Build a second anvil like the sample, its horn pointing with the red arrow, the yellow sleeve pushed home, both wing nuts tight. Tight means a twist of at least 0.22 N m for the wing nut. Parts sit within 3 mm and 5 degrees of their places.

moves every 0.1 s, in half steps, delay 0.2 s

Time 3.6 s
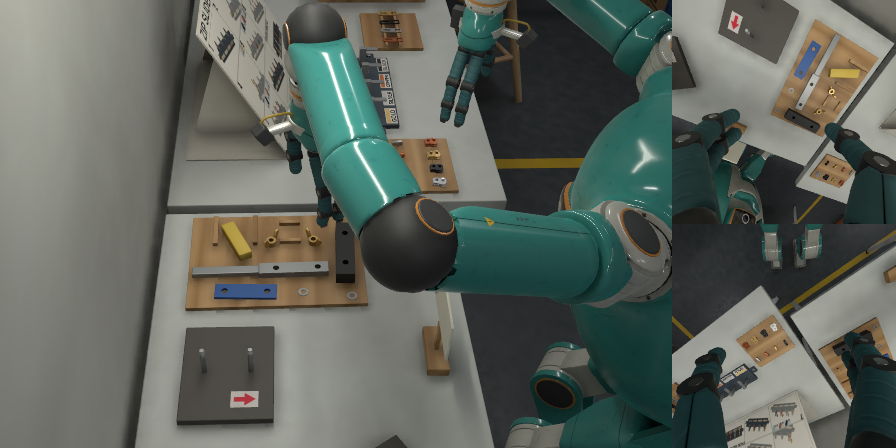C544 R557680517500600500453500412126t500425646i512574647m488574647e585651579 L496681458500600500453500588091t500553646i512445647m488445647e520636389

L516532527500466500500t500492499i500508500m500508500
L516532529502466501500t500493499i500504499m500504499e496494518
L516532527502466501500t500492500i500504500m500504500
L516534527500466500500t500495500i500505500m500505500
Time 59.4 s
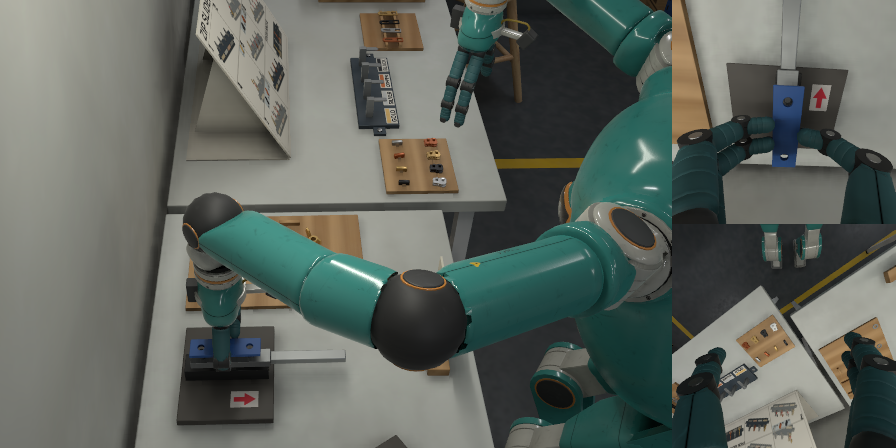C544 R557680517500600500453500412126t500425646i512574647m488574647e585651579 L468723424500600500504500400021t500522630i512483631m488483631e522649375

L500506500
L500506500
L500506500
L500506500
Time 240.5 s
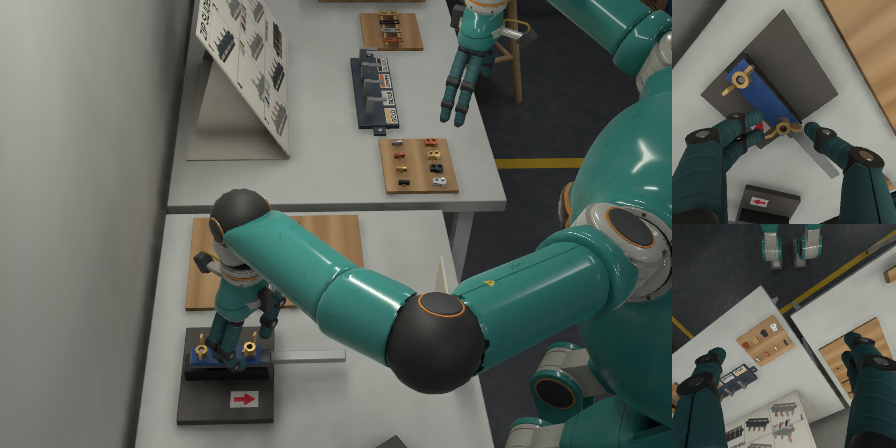C544 R557680517500600500453500412126t500425646i512574647m488574647e585651579 L476722424500600500556500583044t500531645i512470647m488470646e525650370

L500500500500392500500e502494501
L500500500500392500500
L500498500500394500500
L503500499500394500500
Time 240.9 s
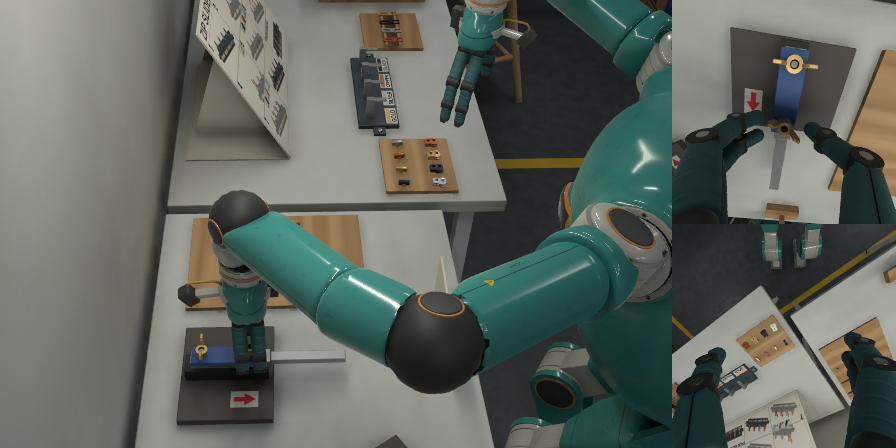C544 R557680517500600500453500412126t500425646i512574647m488574647e585651579 L475721424500600500467500594044t500531645i512470647m488470646e526650370

L500500500500392500500
L500500500500392500500e499494504
L500500500500392500500
L499500502500392500500
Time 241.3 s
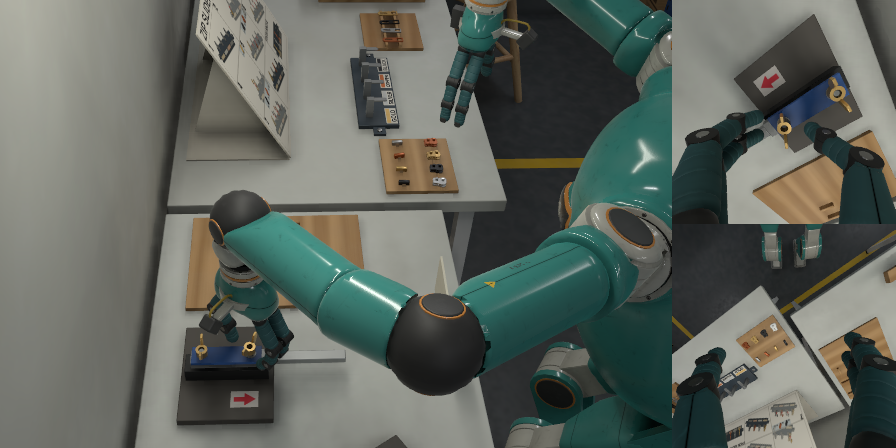C544 R557680517500600500453500412126t500425646i512574647m488574647e585651579 L476722424500600500408500540044t500531645i512470647m488470646e526650370

L500500500498392499500
L500500500500394500500
L500500500500394500500
L500498500500392500500e501494503
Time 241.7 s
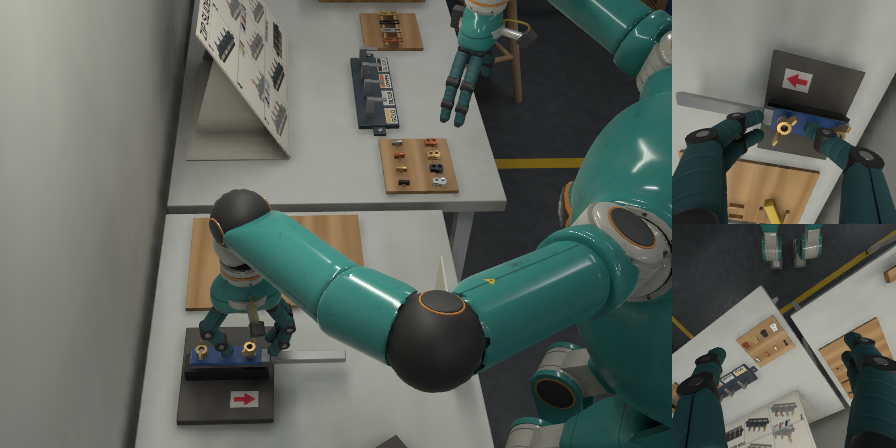C544 R557680517500600500453500412126t500425646i512574647m488574647e585651579 L476721424500600500405500470044t500531645i512470647m488470646e526650370

L500498500500392500500
L500498500500392500500
L501502498500392500500
L500502500500392500500
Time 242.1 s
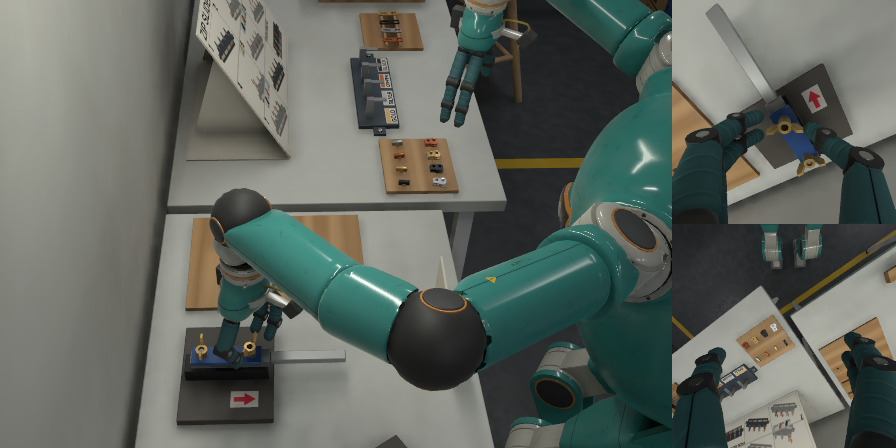C544 R557680517500600500453500412126t500425646i512574647m488574647e585651579 L476721424500600500457500410044t500531645i512470647m488470646e526649370

L500500500500402500500e502494501
L500500500500428500500
L499502502500458500500
L500502500500482500500
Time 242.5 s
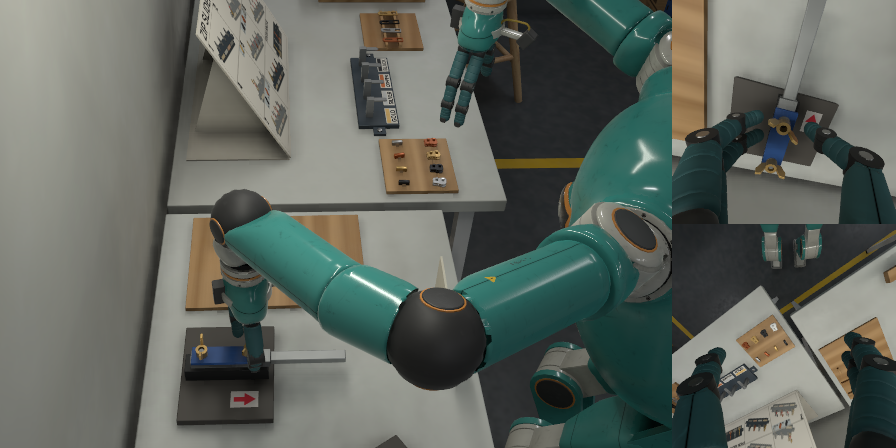C544 R557680517500600500453500412126t500425646i512574647m488574647e585651579 L476721424500600500536500407044t500531645i512470647m488470646e526649370

hold
L500500500
Lt500495500i500505500m500504500
L500500500500500500500
Li500505500m500504500
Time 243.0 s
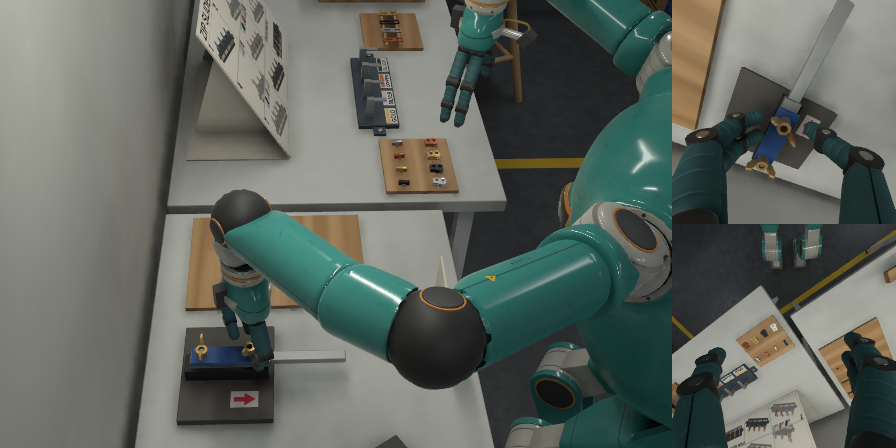C544 R557680517500600500453500412126t500425646i512574647m488574647e585651579 L476722424500600500543500410044t500531645i512470647m488470646e526649370

Lt500496500i500505500m500504500
Lt500496500i500505500m500504500
Lt500496500i500505500m500504500
Lt500496500i500505500m500504500
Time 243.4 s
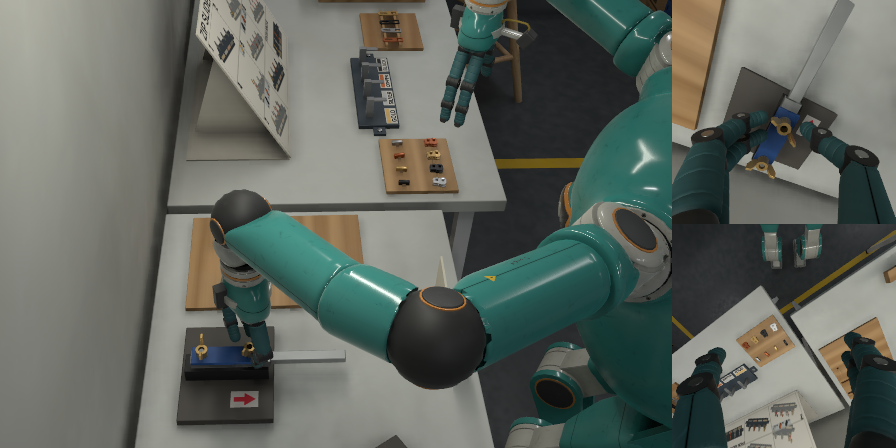C544 R557680517500600500453500412126t500425646i512574647m488574647e585651579 L476722424500600500543500410032t500525645i512476647m488475646e526649370

Lt500496500i500505500m500504500
Lt500496500i500505500m500504500
Lt500496501i500501500m500504501
Lt500496500m500504500
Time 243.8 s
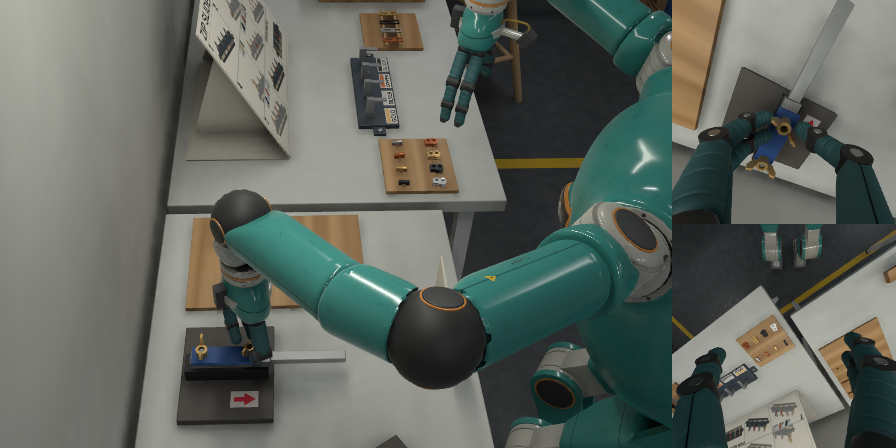C544 R557680517500600500453500412126t500425646i512574647m488574647e585651579 L476722424500600500543500410022t500520645i512481647m488480646e526649370

Lt500495500m500505500
Lt500495500m500505500
Lt500500499m500505500
Lt500501499m500505500
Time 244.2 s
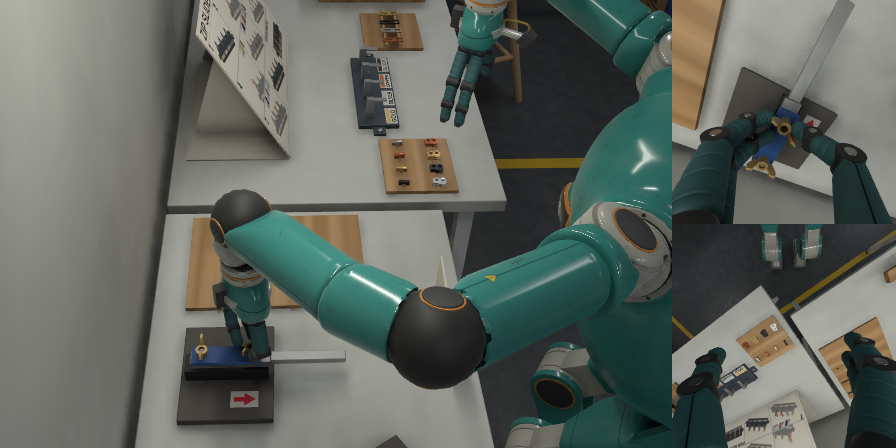C544 R557680517500600500453500412126t500425646i512574647m488574647e585651579 L476722424500600500543500410016t500516646i512481647m488484647e526649370

Lm500505500
Lm500505500
Lm500505500
Lt500498500i500504499m500502499
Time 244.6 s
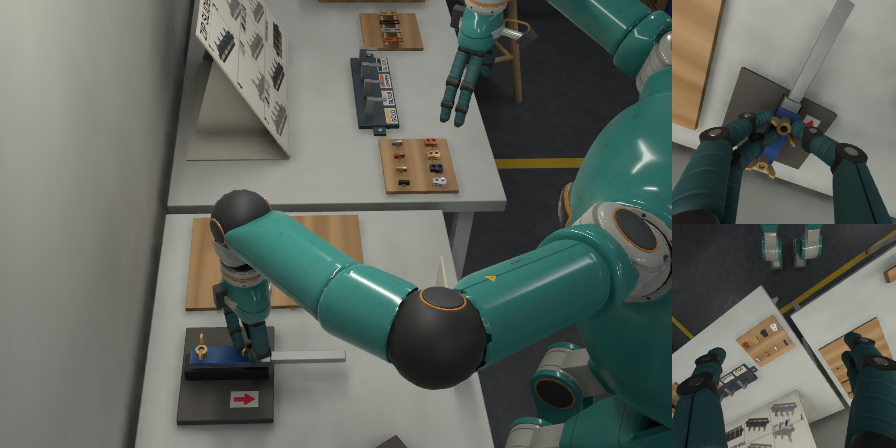C544 R557680517500600500453500412126t500425646i512574647m488574647e585651579 L476722424500600500543500410014t500517645i512481647m488490647e526649370

Lt500494498i500506498m500504497
Lt500493498i500507498m500505497
Lt500492497m500506497
L500500500500512500500t500492496i500508497
L500500500500548500500t500491496i500509497m500506497
L500500500500582500500m500507498
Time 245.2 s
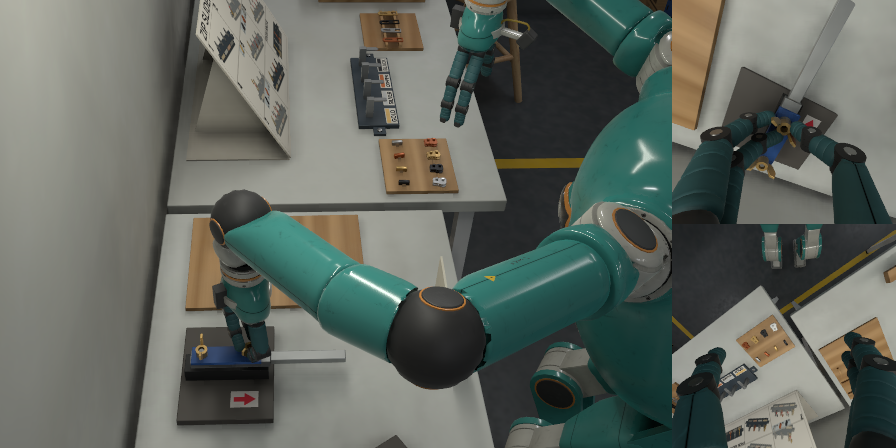C544 R557680517500600500453500412126t500425646i512574647m488574647e585651579 L476722424500600500542500409010t500515645i512482647m488492646e526649370

L502498501500594500500m500506498
L502498501500596500500e503496499
L500500500500598500500
L500500500500598500500
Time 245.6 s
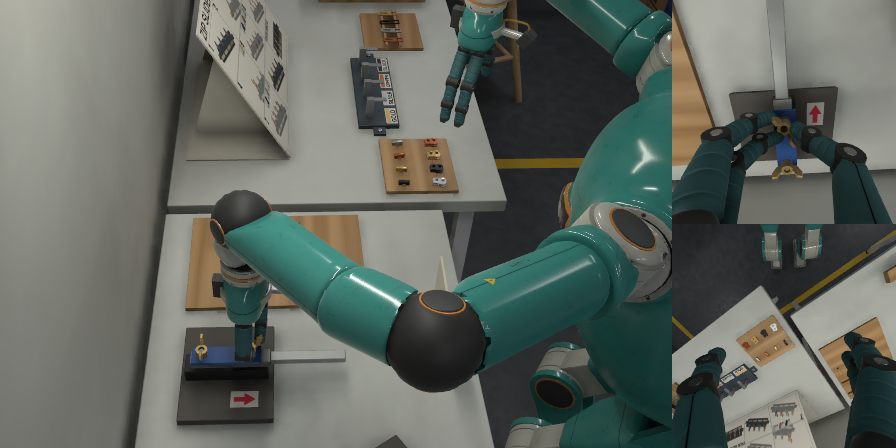C544 R556680517500600500453500412126t500425646i512574647m488574647e585651579 L476722424500600500484500401009t500515644i512483646m488493646e526649370

L500500500500596500500
L500498500500596500500
L500498500500596500500
L499498502500596500500e499496504
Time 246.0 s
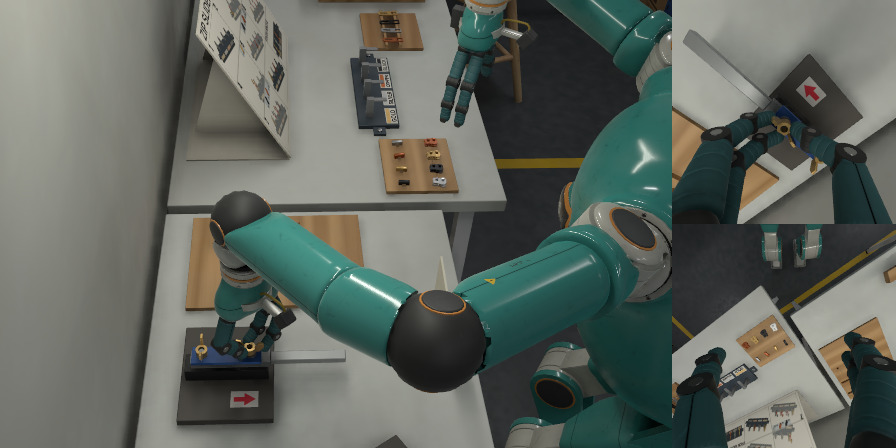C544 R557680517500600500453500412126t500425646i512574647m488574647e585651579 L476722424500600500416500446009t500515645i512483646m488493646e526650370

L499498502500596500500
L500498500500598500500
L500498500500596500500
L500498500500596500500
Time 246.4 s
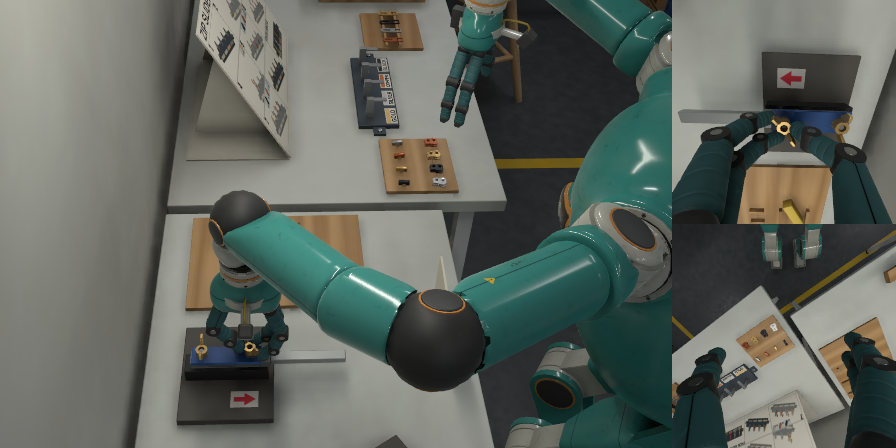C544 R557680517500600500453500412126t500425646i512574647m488574647e585651579 L476722424500600500401500516009t500515644i512483647m488494646e526650370

L500498500500596500500
L499498502500598500500e499496502
L499498502500598500500
L500498500500596500500
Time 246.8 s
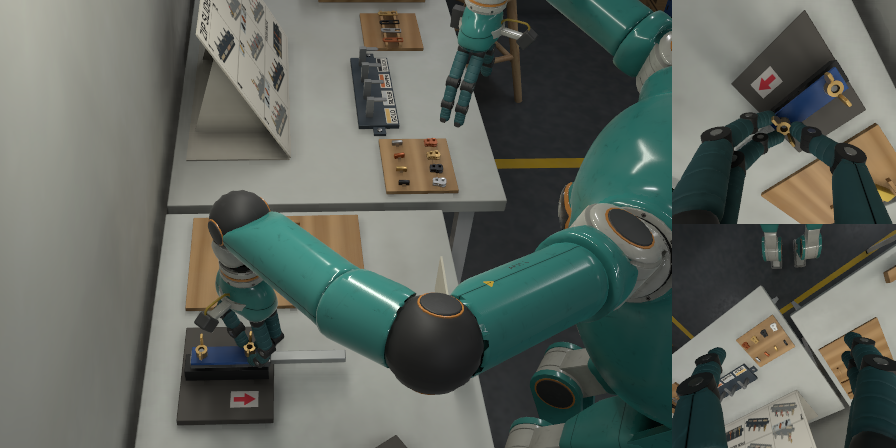C544 R557680517500600500453500412126t500425646i512574647m488574647e585651579 L476722424501600500438501578009t500515644i512483647m488494646e525650370

L500498500502596501500i500510496m500504498
L499498502502596501500i500510497
L500498500499596502500e499496504
L500498500499598502500t500491497m500505498
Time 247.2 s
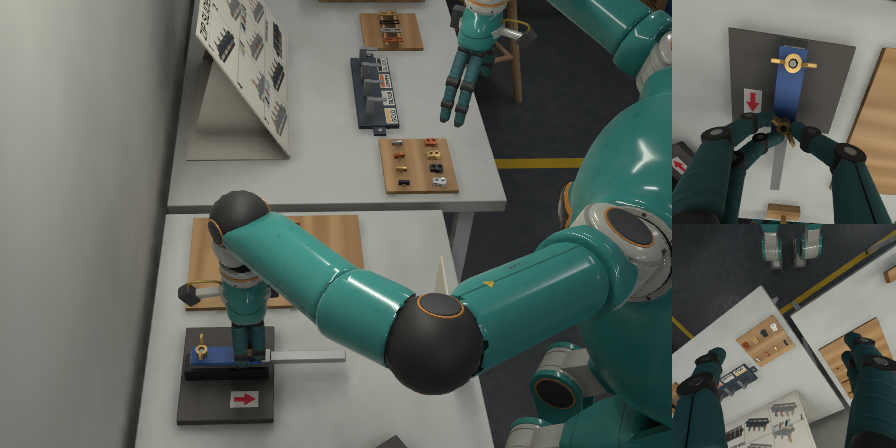C544 R557680517500600500453500412126t500425646i512574647m488574647e585651579 L476722424500600500497500600009t500514644i512483646m488493646e525650370

L500498500500598500500i500509497
L500498500500596500500
L500498500500596500500
L500498500500596500500
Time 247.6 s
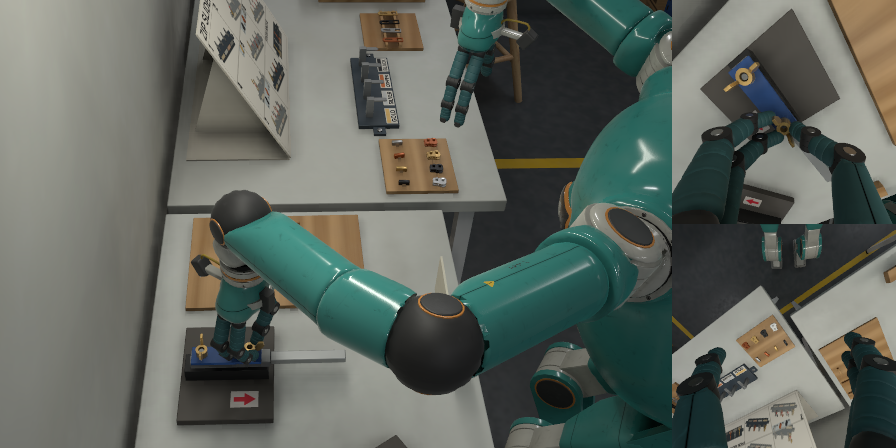C544 R557680517500600500453500412126t500425646i512574647m488574647e585651579 L476722424500600500572501569009t500514645i512483647m488493646e526651370

L500500500500596500500
L500500500500596500500e499498502
L500498500500596500500
L500498500500596500500
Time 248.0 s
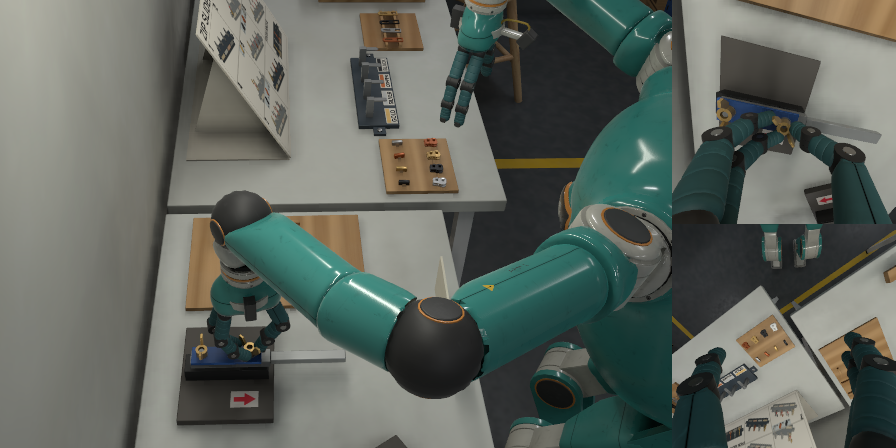C544 R557680517500600500453500412126t500425646i512574647m488574647e585651579 L476722424500600500600500503009t500514645i512483647m488493646e526651369

L500498500500596500500
L500498500500586500500
L500498500500548500500t500491496m500504499
L500498500500514500500
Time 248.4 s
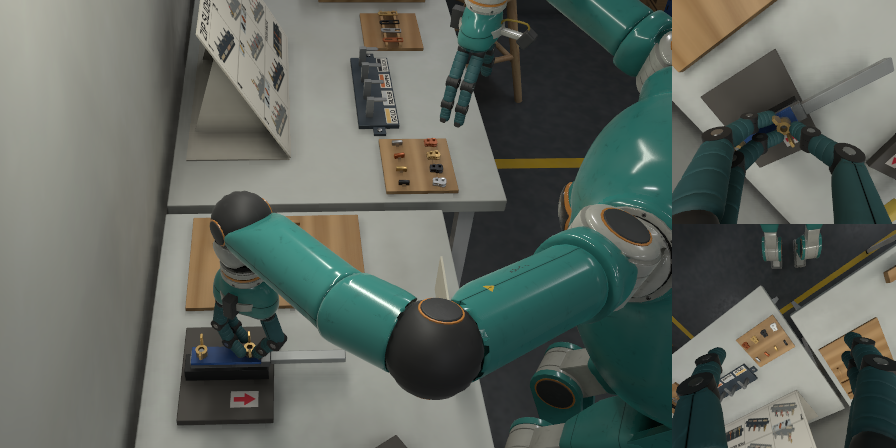C544 R557680517500600500453500412126t500425646i512574647m488574647e585651579 L476722424500600500582501443009t500514645i512483647m488493646e526651369

hold
hold
hold
hold
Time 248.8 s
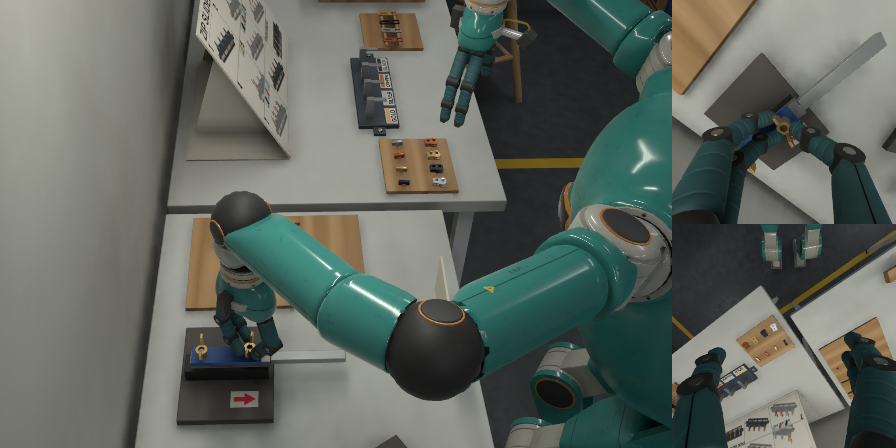C544 R557680517500600500453500412126t500425646i512574647m488574647e585651579 L476722424500600500574501433009t500514645i512484647m488493646e526652369

hold
hold
hold
hold
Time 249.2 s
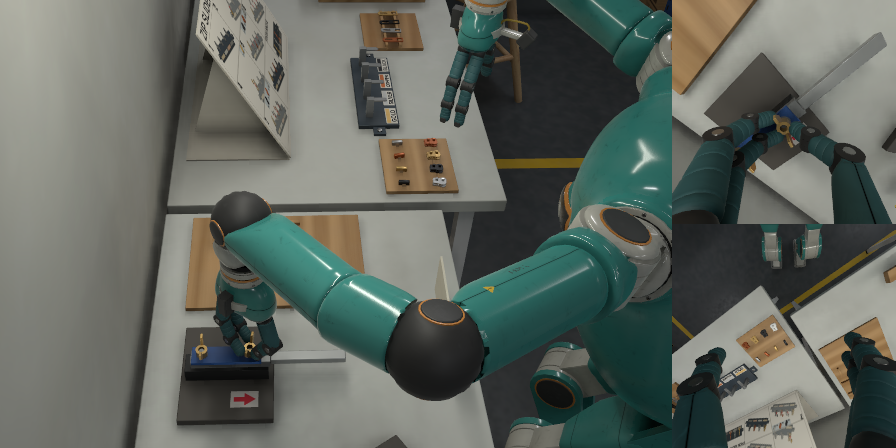C544 R557680517500600500453500412126t500425646i512574647m488574647e585651579 L476722424500600500574501433008t500514645i512484646m488493646e526652369

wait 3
Lt500493498i500506498m500504499
Lt500498499i500502499m500501499
Lt500501500i500499500m500499500
Lt500502500i500498500m500497500
Lt500503500i500496500m500496500
Lt500504500i500495500m500494500
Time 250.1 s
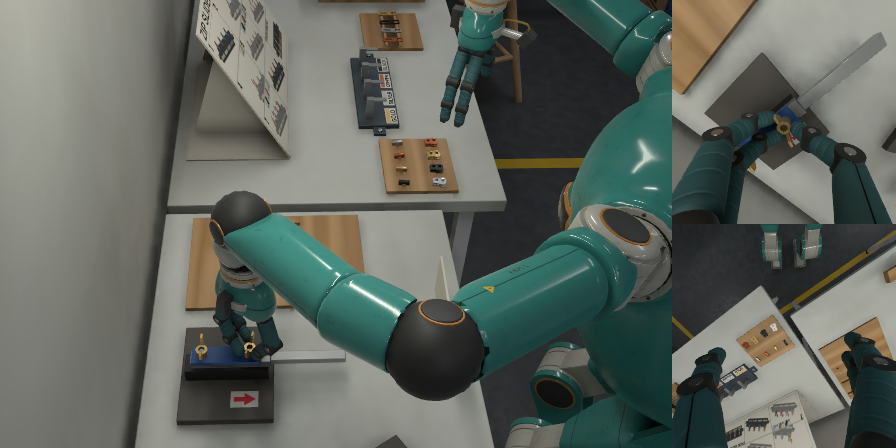C544 R557680517500600500453500412126t500425646i512574647m488574647e585651579 L476722424500600500574501433012t500516645i512483647m488491647e526652369

Lt500513500i500488500m500482500
L500500500t500513500i500488500m500481500
Li500492500
hold
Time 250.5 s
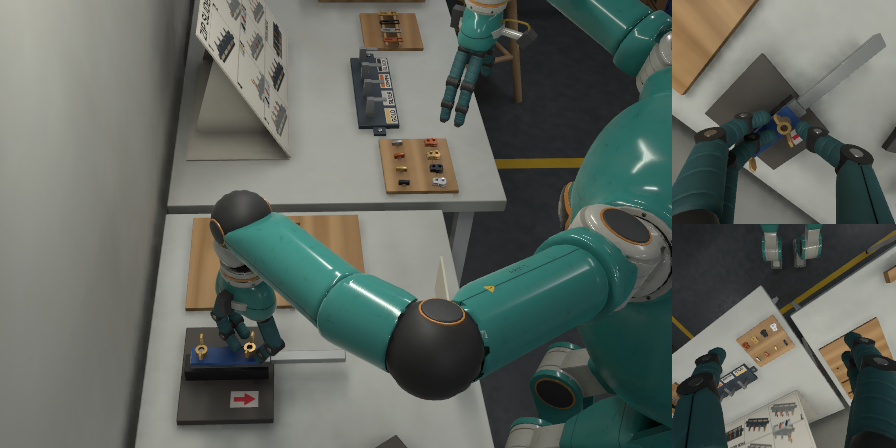C544 R557680517500600500453500412126t500425646i512574647m488574647e585651579 L476722424500600500574501433035t500527645i512473647m488477647e526652369

Lt500502500
hold
L500500500500490500500
L500500500500452500500e501492503
L500500500500416500500
